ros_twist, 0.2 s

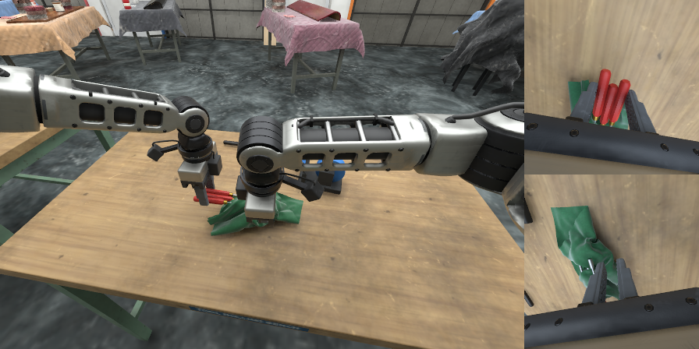R 413 14 947, 21 -1 -98, -98 5 -21, 16. L 489 157 918, 0 0 -100, 100 -8 0, 41. Base. Camera 123 4 1325, 73 3 -68, 5 -100 0

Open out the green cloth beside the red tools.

right_twist: {linear: {x: 0.024, y: 0.021, z: -0.055}, angular: {x: 0.00, y: 0.00, z: 0.00}}
right_gripper: {position: 0.009}
left_twist: {linear: {x: 0.000, y: 0.000, z: 0.000}, angular: {x: 0.00, y: 0.00, z: 0.00}}
left_gripper: {position: 0.034}
cmd_vel: {linear: {x: 0.000, y: 0.000}, angular: {z: 0.00}}
